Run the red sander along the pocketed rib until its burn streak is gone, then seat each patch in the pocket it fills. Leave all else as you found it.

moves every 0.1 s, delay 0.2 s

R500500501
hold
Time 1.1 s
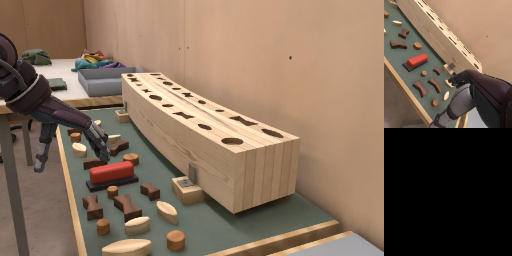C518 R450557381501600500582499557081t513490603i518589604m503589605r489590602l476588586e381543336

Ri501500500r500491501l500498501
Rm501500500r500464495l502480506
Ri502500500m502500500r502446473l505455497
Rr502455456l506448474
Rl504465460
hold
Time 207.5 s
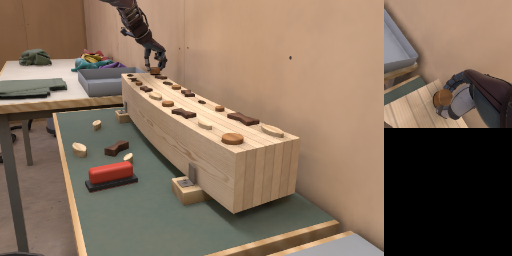C518 R466549584501600499579500561035t513515605i520562605m506563605r492535548l482535544e441480508

R500503501500500499500t500513498i499494499m500494499
R500505501t501516497i499492499m500492498r499500499l500500499
R500506500t501515497r499500498
R500506500t501513498i499494499m500494499
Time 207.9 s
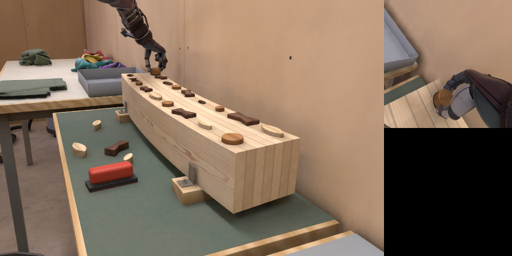C518 R467550585501600499579499561034t513516604i520562605m505563605r492535550l482534545e440481508

R500507499t500510498i500496499m500495499r500501498l500501499
Rt500509499i500497500m500497500
Rt499507499i500499500m500498500r500501500
Rt499506500r500500501l500499501
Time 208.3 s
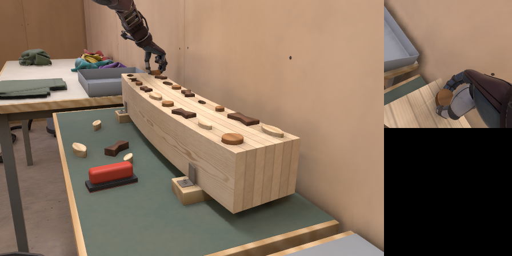C518 R466552585501600499579499561034t514515605i520561605m506562605r491536547l482535543e439483509

Rt499505500r500499502
R500502499t499504500i500499500m500499500
R500501499t500501500r500500499l500501500
Rt500499500i500501500m500501500l500501499
R500499499t500497500i500503500m500503500
R500496499t499495500i500506500m500506500
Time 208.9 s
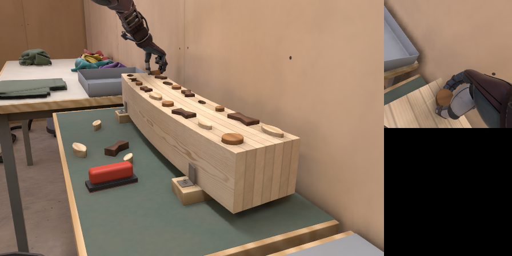C518 R467552585501600499579499561036t514514605i520562606m506562605r491535549l481535544e439483509

R500491499t499492500i500511500m500509500r500500501l500500501
R498487499t499495500i500508500r500499505l501498504
R495487497m500504500l501499503e507490496
R493490495r500499503l501499504
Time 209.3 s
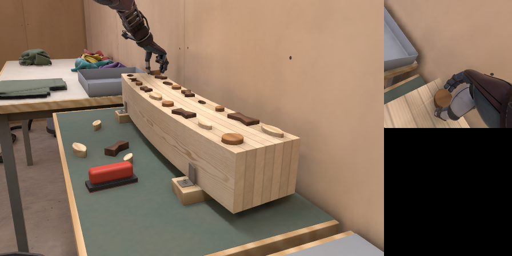C518 R467550584501600499579499561049t514508605i520570606m506569605r491535548l481535544e441481508

R491494492i499500500r500500502l500499503
R490499490r500500502
R492503492l500500501
R496507496r500500502l501500501
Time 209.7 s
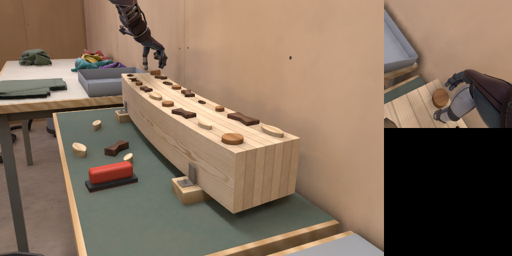C518 R465547582502600500579499561053t513506605i520572606m506572605r492534553l482533549e444479505

R498508499
R498508499
R498508499499500501500m500500501
hold
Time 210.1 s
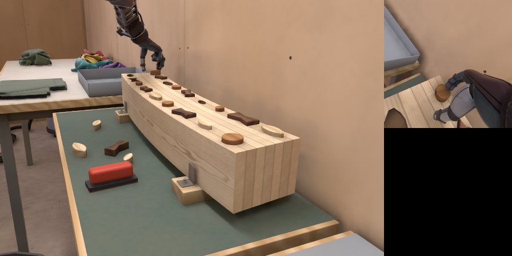C518 R463548581502600500579498561053t513506605i519572606m505572604r492534555l482533550e443480504

R498507499
Rm500499502
R498506499
R498501498m500498502
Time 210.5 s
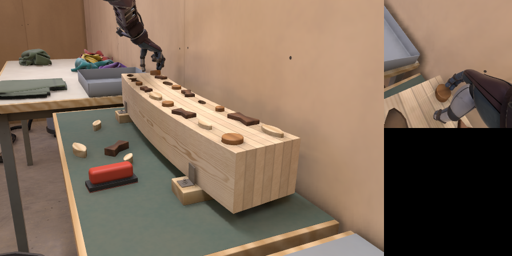C518 R463548581502600500579498561053t513506605i519572606m505573604r492534555l482533550e443480504

R499497498
R499500499
R499505499
R497507498
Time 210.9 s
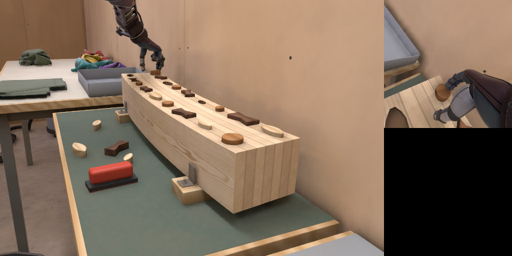C518 R463548581502600499579499561053t513506605i519572606m506572606r492534555l482533550e444479504

R497509498
hold
Rm499496502
hold
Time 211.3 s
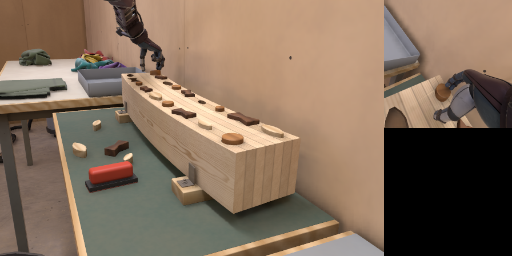C518 R463548581502600500579498561054t513506605i519572606m505573605r492534555l482533550e444480504

R498508498
R498507498
R499502496
R499497495m500495501
R499500496
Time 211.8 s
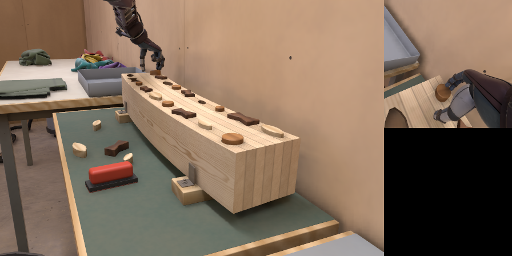C518 R463548581503600500579498561054t513506605i519572606m505573606r492534555l482533550e444480503

R498505498
R497508499
R497509499m500496500
R497509499m500496500
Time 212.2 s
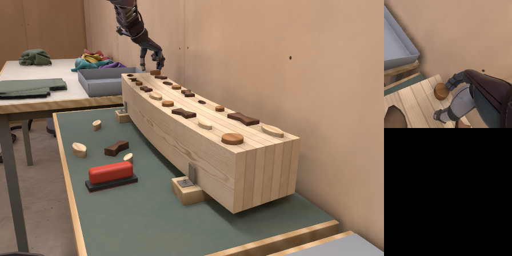C518 R463548580502600500579498561053t513506605i519572606m505572606r492534555l482533550e444480503

hold
hold
hold
R497501498t500494500i500507500m501504502
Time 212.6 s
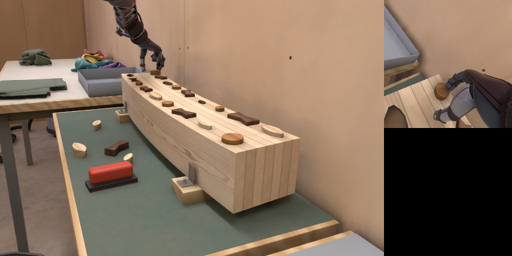C518 R463548580503600500579498561053t513506605i519572606m505572604r492534555l482533550e444480503

R497494498499501502500m501505502
R500490502499507502500m501505501e499493507
R503488506499515501500m500504500e493494514
R504493509500519500500m500502499e488498520
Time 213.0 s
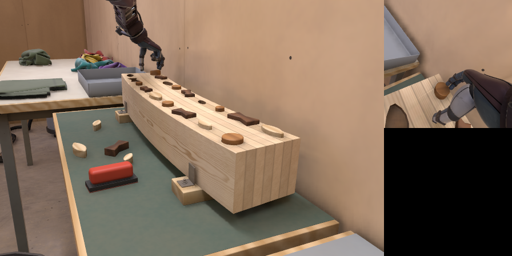C518 R463546580501600500581499558064t513501605i520578606m506577606r492534555l482533550e444479503

R504499509500520500500
R505504508500519500500
R505507507500519500500
R503505504500512499500
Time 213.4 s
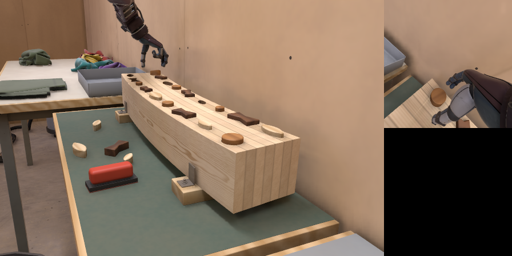C518 R465545583500600499594500534066t513500605i520579606m506578605r492534555l482533550e438479512

hold
hold
R499499498500500500500
R499501499t500503500i500496500m499495500
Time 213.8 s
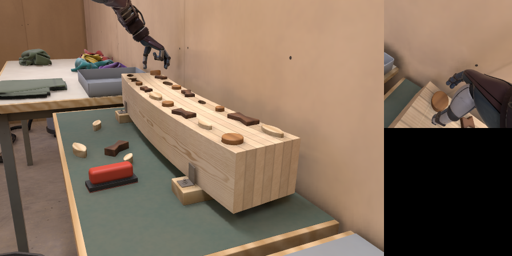C518 R466547584500600499597500523066t513500605i520579606m506579605r492534555l482533550e435481516

R498507501500501500500
R498512501m500495500
R498511501t499503500i500497500
R498506500
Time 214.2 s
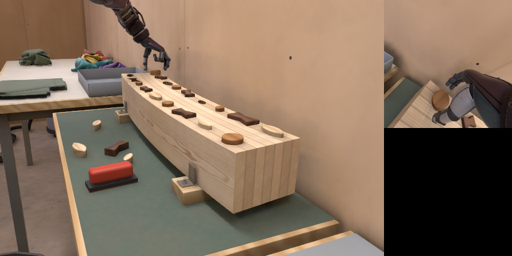C518 R466550584500600499597500522059t513503605i519575606m505574605r492534555l482533550e433482517

R498502500
R498500500t500501500m500498500
Rt501507500i500497500m500495499r500500499l500500499
Rt501500500i501500500m500499500r500499500l499500500
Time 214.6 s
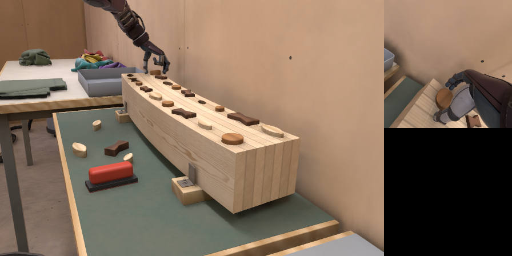C518 R466552585500600499597500522055t512505605i519573606m506573605r492534555l482533550e432484518

Rt500501500i500497500m500496500l500500501
Rt500508500i500491500m500495501l500500501
Rm500495500
Ri500496500m500495500
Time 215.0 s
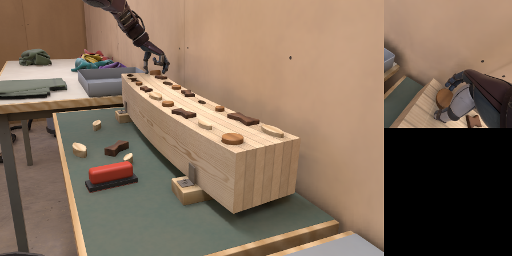C518 R466552585500600499597500523048t513508605i520570606m506568605r492533555l482533550e432484518

Ri500497500
Rt500505498i500496499m500496499l500500499
Rt501513497i500492499m500493498r500500498l501500498
Rt501518495i499490498m499491497
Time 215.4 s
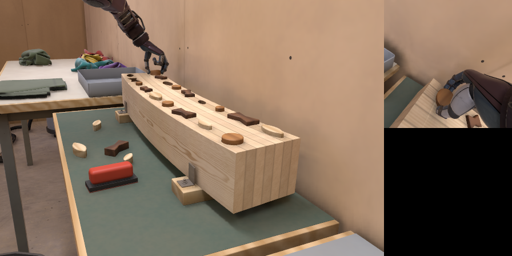C518 R466552585500600499597500523036t513515605i520563606m506564605r492533555l482533550e432484518

Rt501515497i499492499m499492498r500500497l501500498
Rl501500498
Rt500511498i500493499m500493499r500500498
R498496500t500509499i500494499m500495499r500500498l500500498
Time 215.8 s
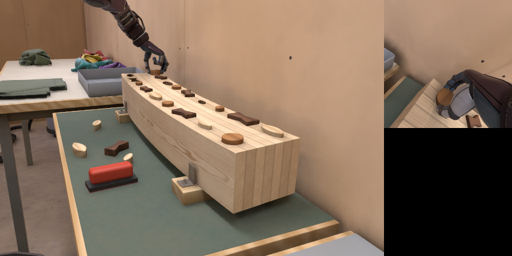C518 R466552585500600499597500523033t513516604i520562605m505563605r492533552l483533548e432484518

R498494500501500500500t500506499i500496499m500496499r500500498l500500498
R499493498507500501500t500504499i499497499m500497499r500500498
R500494496512500503500t500504500i499498500r500501499l500501499
R501495495515500504500t500503500i500499500m500498500
